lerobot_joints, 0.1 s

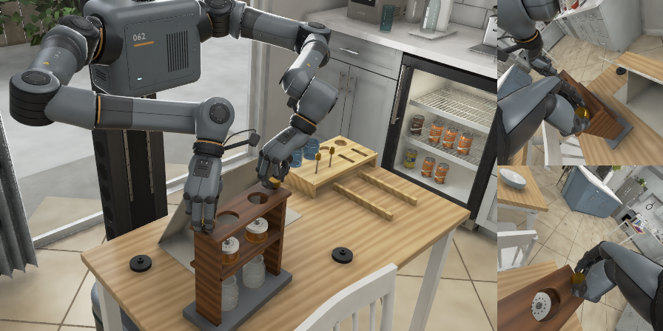R joints 68 59 -76 112 49 -99 122, 591 -199 307, 0 0 -100, 59 -81 0, 22, tips 17 26 123, 25 64 124, 6 65 124, -14 42 57. L joints 68 51 -64 97 106 -61 -44, 554 26 305, 0 0 -100, 11 99 0, 21, tips 17 -27 124, 25 -63 124, 6 -64 124, -14 -43 56. Torso joints 735. Base. Camera 1259 -703 937, -64 58 -51, 66 75 3
{"right_j1.pos": 67.8, "right_j2.pos": 58.9, "right_j3.pos": -76.5, "right_j4.pos": 112.1, "right_j5.pos": 49.4, "right_j6.pos": -98.5, "right_j7.pos": 122.3, "right_grip.pos": 23, "right_thumb_x.pos": 16.6, "right_thumb_y.pos": 26.0, "right_thumb_z.pos": 123.3, "right_index_x.pos": 25.1, "right_index_y.pos": 64.4, "right_index_z.pos": 124.3, "right_middle_x.pos": 5.6, "right_middle_y.pos": 64.7, "right_middle_z.pos": 124.4, "right_ring_x.pos": -13.5, "right_ring_y.pos": 42.4, "right_ring_z.pos": 56.8, "left_j1.pos": 67.6, "left_j2.pos": 50.5, "left_j3.pos": -64.1, "left_j4.pos": 97.3, "left_j5.pos": 106.4, "left_j6.pos": -61.5, "left_j7.pos": -43.9, "left_grip.pos": 22, "left_thumb_x.pos": 17.1, "left_thumb_y.pos": -26.6, "left_thumb_z.pos": 123.6, "left_index_x.pos": 25.0, "left_index_y.pos": -63.3, "left_index_z.pos": 123.9, "left_middle_x.pos": 5.6, "left_middle_y.pos": -64.4, "left_middle_z.pos": 124.3, "left_ring_x.pos": -13.6, "left_ring_y.pos": -43.0, "left_ring_z.pos": 56.1, "t1.pos": 734.6, "forward.pos": 0.0, "left.pos": 0.0, "turn_left.pos": 0.0}

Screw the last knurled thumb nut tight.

{"right_j1.pos": 68.0, "right_j2.pos": 57.2, "right_j3.pos": -75.9, "right_j4.pos": 110.3, "right_j5.pos": 51.0, "right_j6.pos": -101.4, "right_j7.pos": 125.0, "right_grip.pos": 7, "right_thumb_x.pos": 18.3, "right_thumb_y.pos": 41.5, "right_thumb_z.pos": 119.3, "right_index_x.pos": 24.7, "right_index_y.pos": 58.6, "right_index_z.pos": 122.5, "right_middle_x.pos": 5.6, "right_middle_y.pos": 57.3, "right_middle_z.pos": 121.5, "right_ring_x.pos": -13.3, "right_ring_y.pos": 41.6, "right_ring_z.pos": 57.3, "left_j1.pos": 67.5, "left_j2.pos": 50.5, "left_j3.pos": -64.0, "left_j4.pos": 97.3, "left_j5.pos": 106.4, "left_j6.pos": -61.5, "left_j7.pos": -43.9, "left_grip.pos": 6, "left_thumb_x.pos": 19.8, "left_thumb_y.pos": -51.7, "left_thumb_z.pos": 115.5, "left_index_x.pos": 24.0, "left_index_y.pos": -49.4, "left_index_z.pos": 118.7, "left_middle_x.pos": 5.6, "left_middle_y.pos": -51.2, "left_middle_z.pos": 118.9, "left_ring_x.pos": -13.4, "left_ring_y.pos": -43.1, "left_ring_z.pos": 56.1, "t1.pos": 734.6, "forward.pos": 0.0, "left.pos": 0.0, "turn_left.pos": 0.0}
